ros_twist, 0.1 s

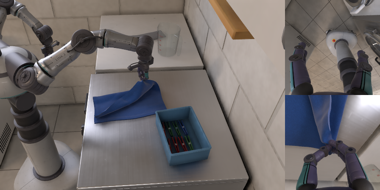R 365 -424 950, 9 13 -99, 28 95 15, 0, tips 0 -6 96, 8 -1 96, -8 2 97. L 270 140 819, 0 0 -100, 0 -100 0, 83, tips 0 50 96, 8 -49 97, -8 -49 97. Camera -281 -983 1639, 56 48 -68, 66 -75 0

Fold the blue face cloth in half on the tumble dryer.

right_twist: {linear: {x: -0.025, y: -0.086, z: -0.007}, angular: {x: 0.19, y: 0.09, z: -0.66}}
right_gripper: {position: 0.000}
right_thumb: {thumb_x: 0.000, thumb_y: 0.000, thumb_z: 0.000}
right_index: {index_x: 0.000, index_y: 0.000, index_z: 0.000}
right_middle: {middle_x: 0.000, middle_y: 0.000, middle_z: 0.000}
left_twist: {linear: {x: 0.000, y: 0.000, z: 0.000}, angular: {x: 0.00, y: 0.00, z: 0.00}}
left_gripper: {position: 0.083}
left_thumb: {thumb_x: 0.000, thumb_y: 0.000, thumb_z: 0.000}
left_index: {index_x: 0.000, index_y: 0.000, index_z: 0.000}
left_middle: {middle_x: 0.000, middle_y: 0.000, middle_z: 0.000}
